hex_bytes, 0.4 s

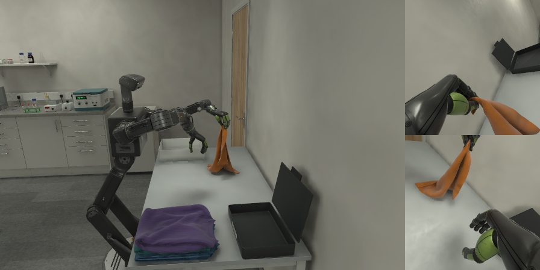R -45 578 1546, -14 99 -1, 96 14 25, 48, tips 15 15 125, 21 78 126, 4 78 125, -12 79 122, -27 81 109. L 141 500 1773, 33 91 -27, -70 42 57, 0, tips 15 -40 126, 22 -53 126, 4 -49 127, -13 -47 122, -27 -48 109. Base. Camera 852, -1 30 95, 100 2 0

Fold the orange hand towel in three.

8058028008008008007F98008008008008008008008008008008008008008008007FB8037FF800800800FE7800800800800800800800800800800800800800800800800800800
